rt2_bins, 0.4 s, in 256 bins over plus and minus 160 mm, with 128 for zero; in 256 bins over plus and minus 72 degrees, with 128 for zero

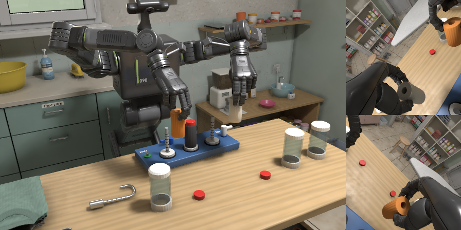R 602 -112 213, -1 0 -100, 98 20 -1, 34, tips 17 21 124, 24 71 125, 6 71 125, -10 43 56, -22 42 51. L 597 101 218, -1 0 -100, -93 38 1, 34, tips 15 -21 124, 25 -71 126, 6 -70 125, -11 -43 56, -22 -42 51. Camera 1400 -473 576, -85 37 -39, 41 91 -3

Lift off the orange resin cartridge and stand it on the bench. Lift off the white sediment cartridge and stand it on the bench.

0 156 129 78 127 128 127 202 128 128 128 128 128 128 128 129 129 128 128 128 128 128 128 160 141 78 128 127 137 203 128 128 128 128 128 128 128 128 128 128 128 128 128 128 128
